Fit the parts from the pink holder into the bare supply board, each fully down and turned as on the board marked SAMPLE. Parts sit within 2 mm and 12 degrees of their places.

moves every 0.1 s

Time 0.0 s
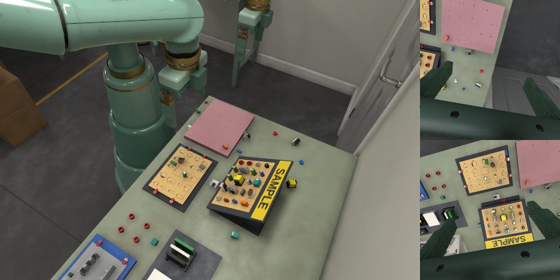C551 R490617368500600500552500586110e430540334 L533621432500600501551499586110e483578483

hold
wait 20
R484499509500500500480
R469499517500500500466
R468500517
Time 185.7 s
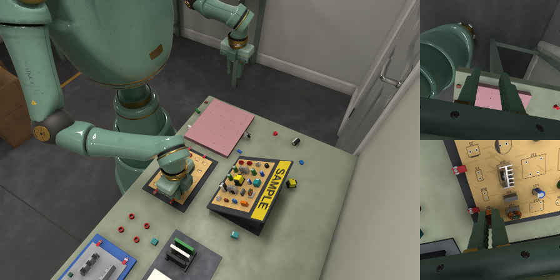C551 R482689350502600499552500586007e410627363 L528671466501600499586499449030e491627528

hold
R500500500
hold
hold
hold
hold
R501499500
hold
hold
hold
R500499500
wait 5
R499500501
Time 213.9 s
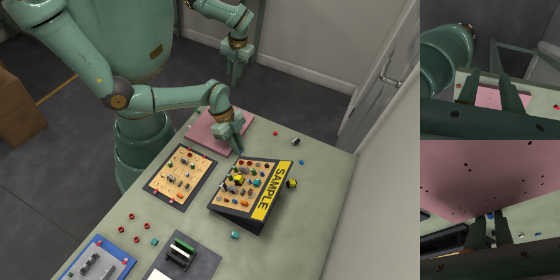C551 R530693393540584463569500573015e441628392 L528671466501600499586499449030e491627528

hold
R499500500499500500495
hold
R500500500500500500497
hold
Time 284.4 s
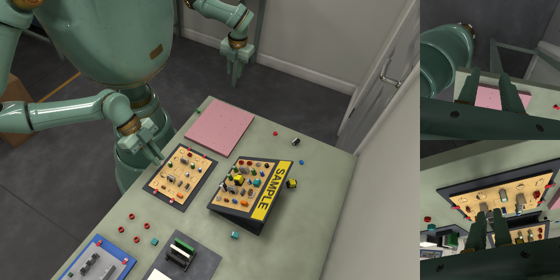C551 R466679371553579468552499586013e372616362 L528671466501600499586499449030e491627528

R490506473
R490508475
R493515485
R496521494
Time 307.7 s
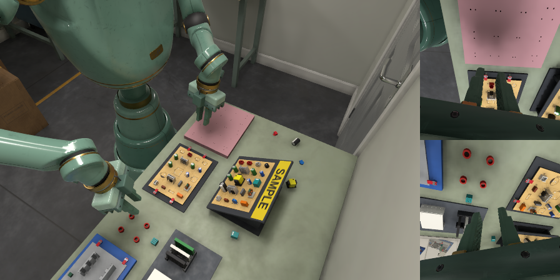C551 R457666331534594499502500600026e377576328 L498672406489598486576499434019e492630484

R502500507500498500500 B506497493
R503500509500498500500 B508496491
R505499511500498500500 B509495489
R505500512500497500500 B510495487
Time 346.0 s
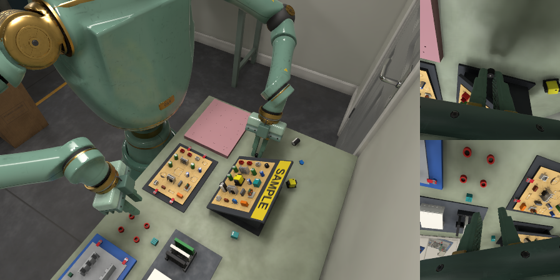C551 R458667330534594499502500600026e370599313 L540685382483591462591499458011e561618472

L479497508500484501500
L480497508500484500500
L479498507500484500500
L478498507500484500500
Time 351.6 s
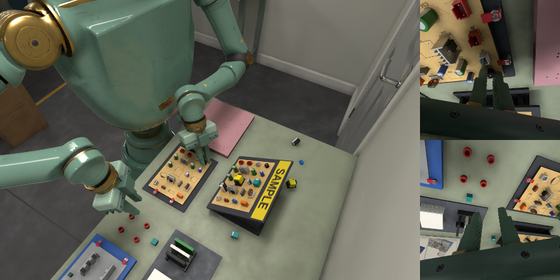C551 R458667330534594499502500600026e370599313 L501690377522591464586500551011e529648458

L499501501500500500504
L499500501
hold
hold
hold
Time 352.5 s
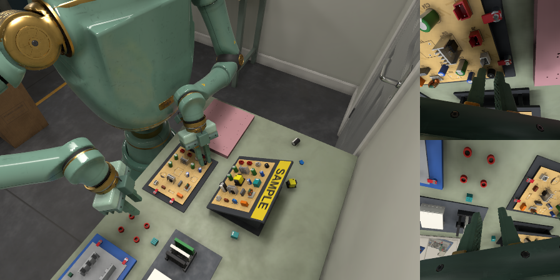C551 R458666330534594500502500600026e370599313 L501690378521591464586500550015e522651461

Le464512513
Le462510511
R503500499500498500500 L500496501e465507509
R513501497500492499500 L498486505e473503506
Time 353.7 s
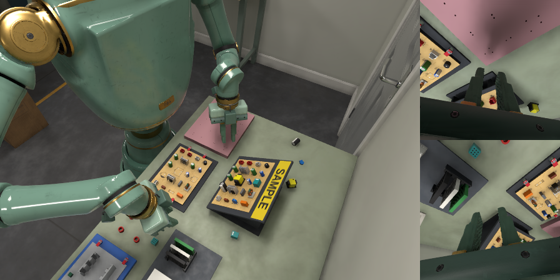C551 R481669324534592519454498589026e389613310 L521678393506596471599498513020e519651476

R525502493500485498500 L531491520506516502505
R525501493500486498500 L531491520506516502500
R525502493500485499500 L531493517506516501500
R527507495500484499500 L532499510506516499500
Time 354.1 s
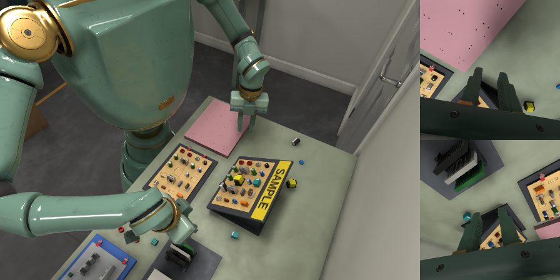C551 R492670321530591527435499576026e402618309 L535675401498598479599499488025e534644481

R529511496500484499500 L532505504505515498500
R530513496499483500500 L531507502504515498500e510494494
R530514496499483500500 L531506501504515498500e509496493
R530513496499484500500 L532506501504515498500e510495491
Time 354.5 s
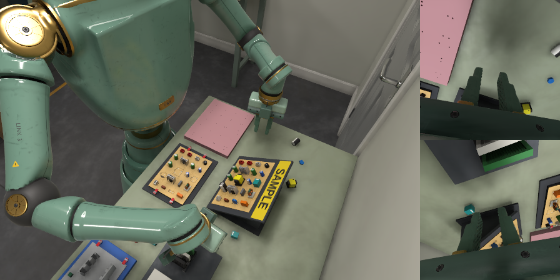C551 R505676319522591534417499556026e420622311 L548678401497599487594498465025e540640479

R530513496499484500504 L534507501504515498500
R530513495499484500500 L533506501504515498500
R526514497499486500497 L533506502504514497504
R518517501499492499500 L533506503504514497500
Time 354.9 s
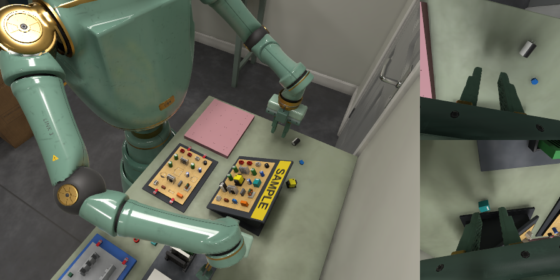C551 R517682317514591539407499536027e440622317 L563681402497600494583499445029e545637474

R510517503 L533506503504515497500
R504510502 L533505502504515497500
R501503500 L531507501504513497500
L523512500502507498500
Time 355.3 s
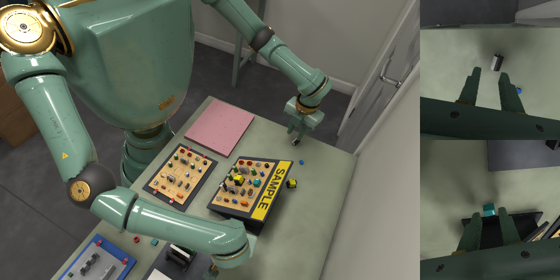C551 R519686318514591538407500536027e445622320 L577685402500600500570500429029e548635469

L513514499500502499500
L505509499500500499503
L501502500500500499500
L499499501499500500496
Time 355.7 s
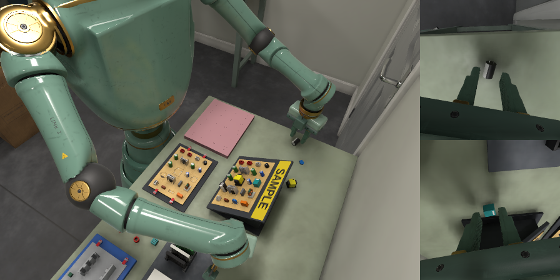C551 R519686318514591538407500536027e444623320 L580688402500600500570500428032e548635467

Le497503500
L500500500
hold
hold
hold
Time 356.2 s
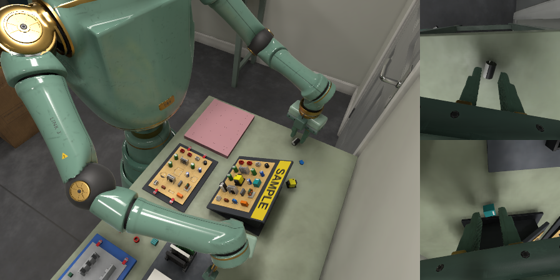C551 R519686318514591538407500536027e444623320 L580688402500600499570500428027e547636466

hold
hold
L499499500
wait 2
R501503502
R502506503500499500503
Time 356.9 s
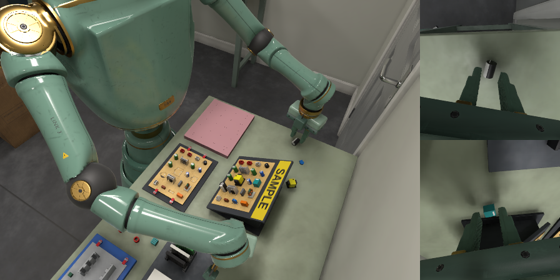C551 R519687318514591538407500536027e445623320 L579688402500600499570500428027e547636467

R502507503
R502506503
R502505503500500500496
R501504503
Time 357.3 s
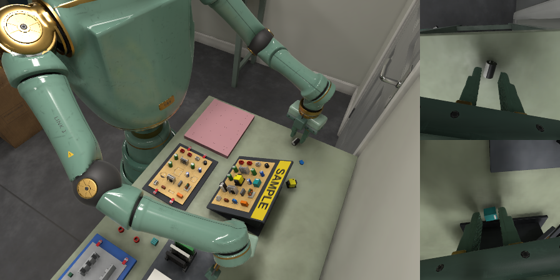C551 R520690319514591538406500535026e447623322 L580688402500600499570500428027e547636467

R501503503
R500503502
R500502502
hold
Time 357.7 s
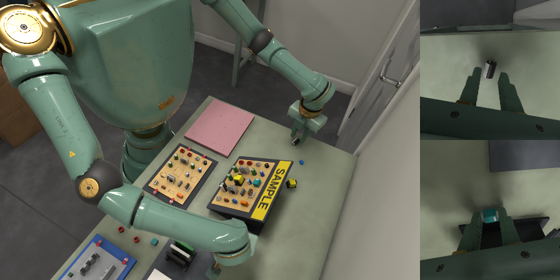C551 R520691320514591538406500535026e447624323 L580688402500600499570500428027e547636467

hold
hold
R500500500500500500495
hold
R500499500500500500495
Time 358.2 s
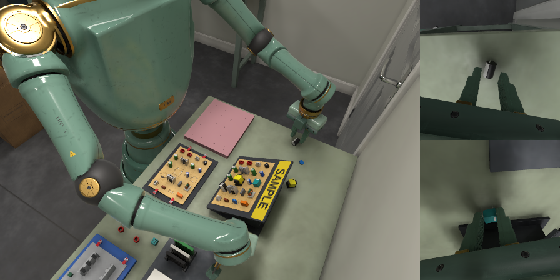C551 R520692320514591538406500535021e447624323 L580688402500600499570500428027e547636467

hold
R500499500500500500495
hold
R500500501500500500495
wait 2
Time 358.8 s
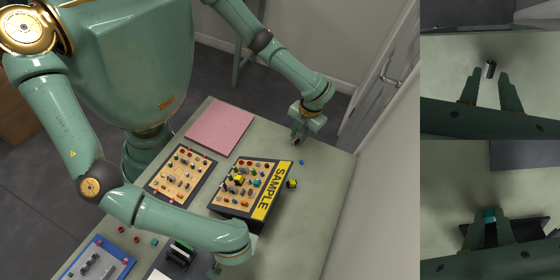C551 R521691320514591538406499535018e448624323 L580688402500600499570500428027e547636467

hold
R497489496
R494480493
R494476492
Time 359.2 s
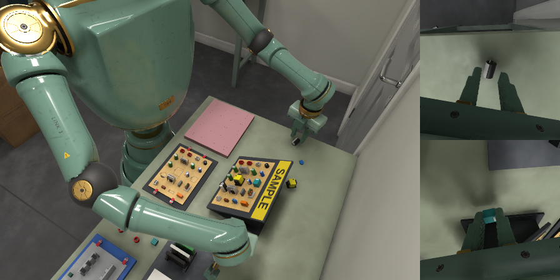C551 R519686318514591538406500535018e445623320 L580688402500600499570500428027e547636467

R493478495501501500500
R485484501500507500500
R475491508500514500500
R469495512501517500500
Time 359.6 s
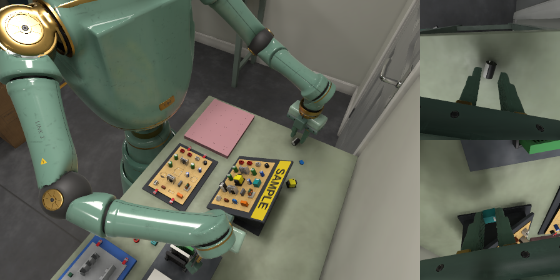C551 R511680320520592535412500548018e433623315 L580688402500600499570500428027e547636467

R468496512501517500500
R468496512501517501500
R468496513501517501500
R468496513501517500500
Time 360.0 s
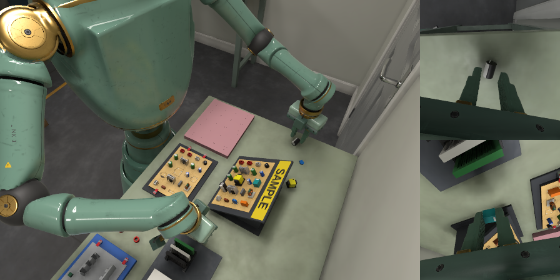C551 R498678325528592529428500569018e413624312 L580688402500600499570500428027e547636467

R470496512501517500500
R480498513501517500500
R490500514501516500500
R495501513500516500500
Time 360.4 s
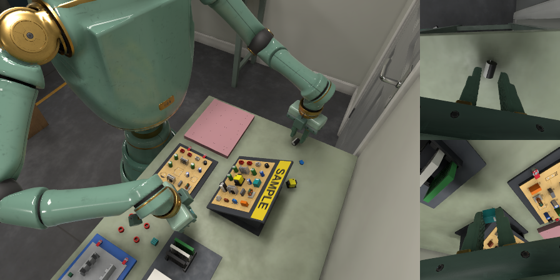C551 R491677331534591522448499585018e400623313 L580688402500600499570500428027e547636467

R496500514500516500500
R495501514500516500500
R495501513500516500500
R495501513500516500500
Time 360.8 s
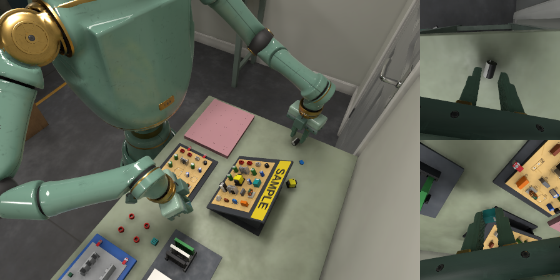C551 R489678337539591512470500596018e397625315 L579688402500600499570500428027e547636467

R495501514500516500500
R495501514500516500500
R495501514500516500500
R495501515500516500500
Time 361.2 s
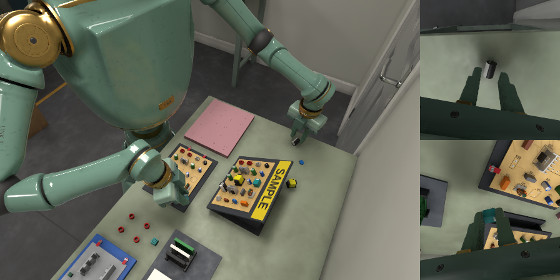C551 R487678343541591503495500600018e395629319 L579688402500600499570500428027e547636467

R495500515500516500500
R495500514500516500500
R496502515500517500500
R502503519500516500500
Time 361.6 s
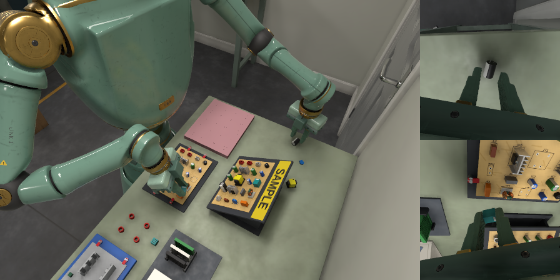C551 R486679349540591493520499598018e396635325 L579688402500600499570500428027e547636467

R507503523500515501500
R511503525500515501500
R512503525500515500500
R511503524500515500500
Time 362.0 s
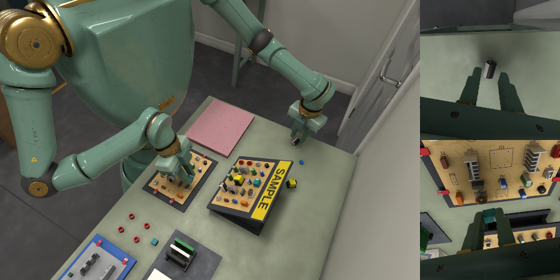C551 R491680360537592484541499591018e404646337 L580688402500600499570500428027e547636467

R509504523500514500500
R505514515499509500500
R501523506
R499517501
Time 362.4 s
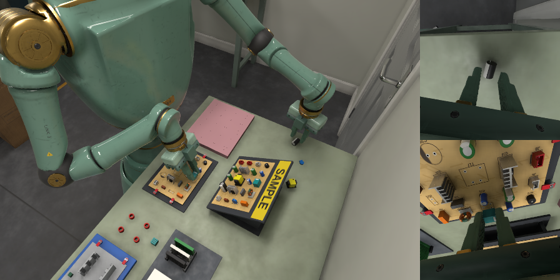C551 R493687365534592479551500586018e408651347 L580688402500600499570500428027e547636467

hold
hold
hold
R500500499
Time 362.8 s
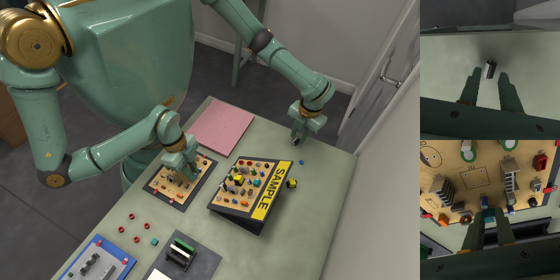C551 R492688365535591480551500586018e408650346 L580688402500600499570500428027e547636467

R500500498
R500500499
R500500500
R500501500
hold
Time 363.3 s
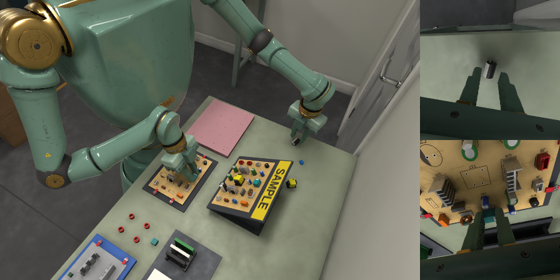C551 R493688364535591480551500586018e408650346 L580688402500600499570500428027e547636467

R499501500
R499501500
R500501500
hold
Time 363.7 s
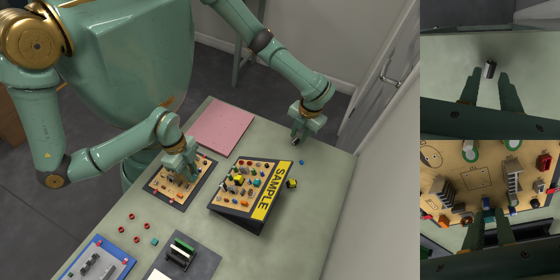C551 R493689364535591480551500586018e408650346 L579688402500600499570500428027e547636467

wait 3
R499500500
R499501500
R500502500
R500502500
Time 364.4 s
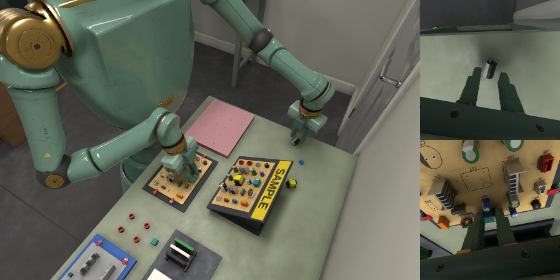C551 R493689364535591479551500586018e408650346 L579688402500600499570500428027e547636467

hold
R500502500
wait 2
R500501500501500500515
R500500500501500500504
Re502499497
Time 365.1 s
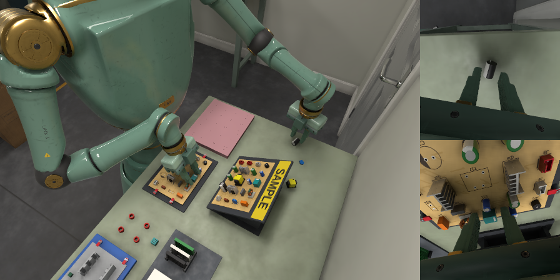C551 R493689364535592480551499586025e407650345 L579688402500600499570500428027e547636467

hold
hold
hold
hold
R496486501 L499502500500500499503
